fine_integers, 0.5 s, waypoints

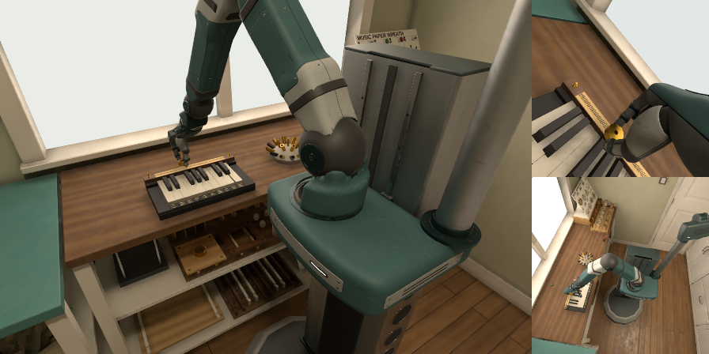R 199 -512 95, 0 1 -100, 24 -97 -1, 11, tips 15 29 124, 15 65 125, 6 45 63. Base. Camera 399 358 574, -42 -73 -54, -87 50 0
19884,-51199,9521,-31129,-3730,34,1094,1539,2902,12407,1525,6519,12499,645,4474,6265,0,0,0

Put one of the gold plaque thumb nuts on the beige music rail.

30118,-53099,9482,-30793,-6142,29,0,1628,3800,12198,1646,5637,12281,645,4477,6256,4,-1,-6
